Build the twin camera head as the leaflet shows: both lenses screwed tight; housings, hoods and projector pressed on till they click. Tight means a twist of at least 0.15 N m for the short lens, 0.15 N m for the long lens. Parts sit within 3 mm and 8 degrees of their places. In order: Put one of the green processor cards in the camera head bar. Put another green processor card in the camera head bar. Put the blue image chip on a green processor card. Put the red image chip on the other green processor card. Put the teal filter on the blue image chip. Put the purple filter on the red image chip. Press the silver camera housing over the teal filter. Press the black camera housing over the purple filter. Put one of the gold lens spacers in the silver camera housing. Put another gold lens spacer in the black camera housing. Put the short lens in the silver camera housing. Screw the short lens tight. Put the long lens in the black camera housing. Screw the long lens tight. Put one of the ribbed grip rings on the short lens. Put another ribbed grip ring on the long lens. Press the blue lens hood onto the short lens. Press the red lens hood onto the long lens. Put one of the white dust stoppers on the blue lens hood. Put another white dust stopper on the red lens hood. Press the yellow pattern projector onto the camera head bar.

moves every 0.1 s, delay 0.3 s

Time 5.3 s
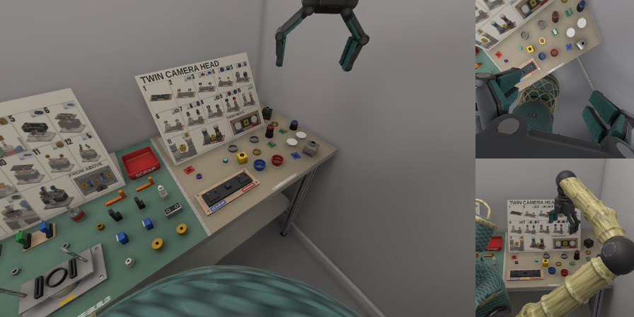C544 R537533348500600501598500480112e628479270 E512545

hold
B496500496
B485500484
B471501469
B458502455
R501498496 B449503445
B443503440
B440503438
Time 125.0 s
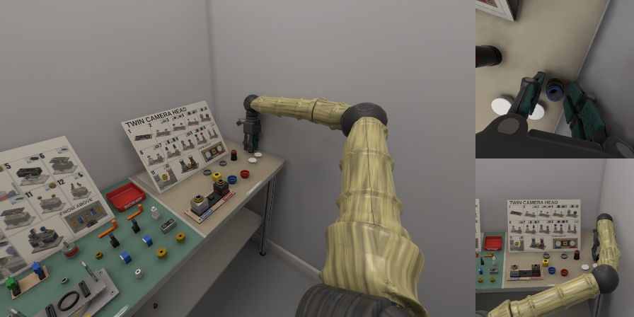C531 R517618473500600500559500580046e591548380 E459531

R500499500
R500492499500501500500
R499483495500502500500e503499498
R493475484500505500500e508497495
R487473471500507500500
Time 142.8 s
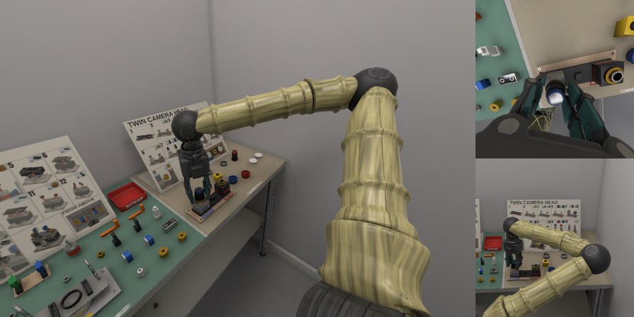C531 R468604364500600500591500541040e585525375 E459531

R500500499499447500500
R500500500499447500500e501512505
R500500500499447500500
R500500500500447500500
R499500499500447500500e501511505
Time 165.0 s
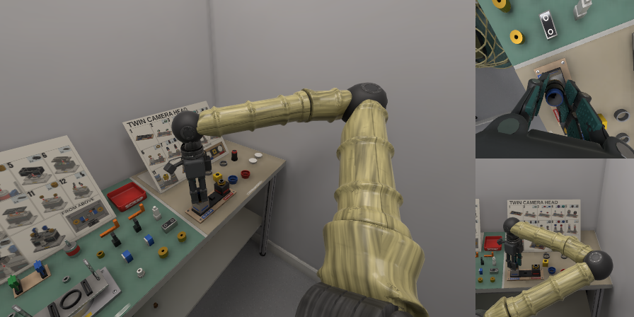C531 R468604364500600500482500598031e586535380 E459531

R499500499500541500500
R500499499500537500500
R500499499501535500500e499493497
R500499499501532500500
R499499499500528500500
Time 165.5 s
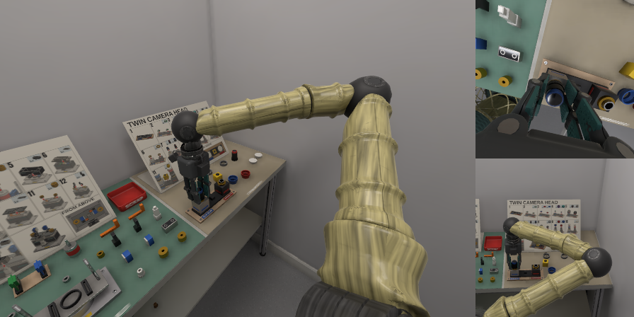C531 R468604364500600500564500577032e585530378 E459531

R499499499500521500492
R499499500500511500500
hold
R500500499500500500504
R500500499500502500500
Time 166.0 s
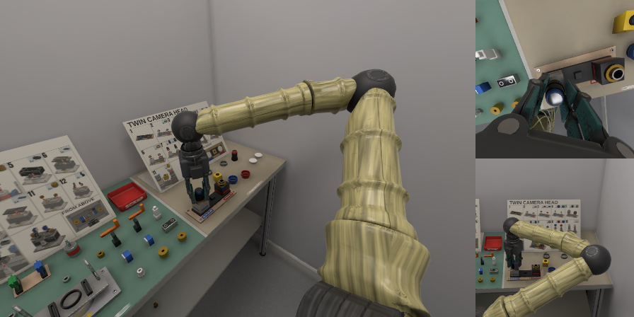C531 R468604364500600500594500534031e585526376 E459531

R500500499500506500500
R499500499500509500500e500500500
R499499499500510500500
R499499499500508500500
hold
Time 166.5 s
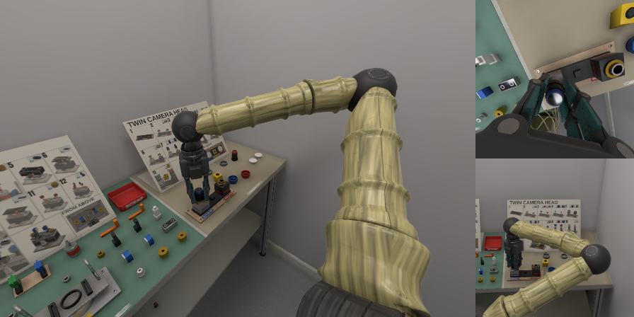C531 R468605364500600500596500529030e585525375 E459531

hold
R500500499500500500500
hold
hold
hold
R499500499500500500510
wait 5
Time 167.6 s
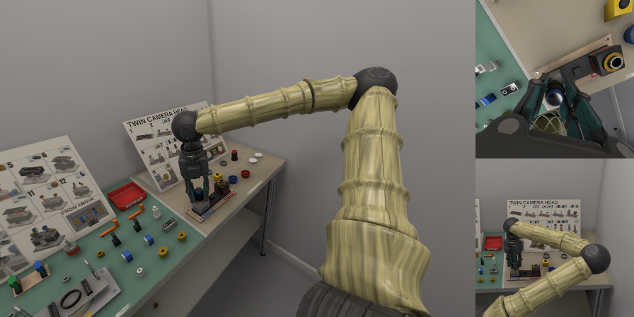C531 R468604364500600500598500519031e585525375 E459531

R500499500
R500492500
R500484500500501500505
R500474499
R500466499e504492493
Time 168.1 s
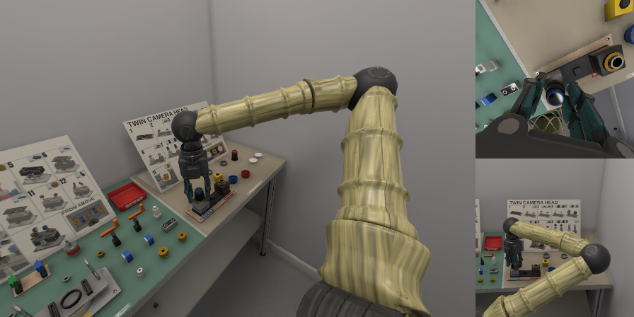C531 R468604364500600500598500518041e585525375 E459531

R502469506e505496495
R504479514
R508489527
R512495538
R514499546e513517503
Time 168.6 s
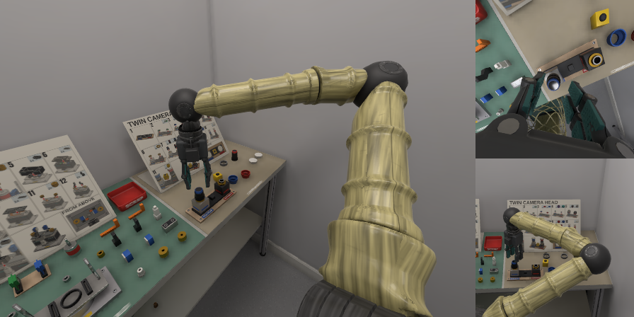C531 R468591365500600500598500518046e587522373 E459531

R516501549e512518504
R516502551e510516503
R516503550e507513503
R515504550e505512503
R516505551
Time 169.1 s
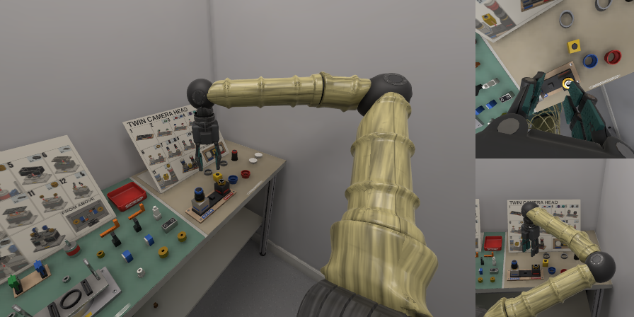C531 R475588388500600499598500518046e593528373 E459531

R516506551
R515506550501500500500
R515508549e498508505
R515509549e496509506
R515510550e494507506
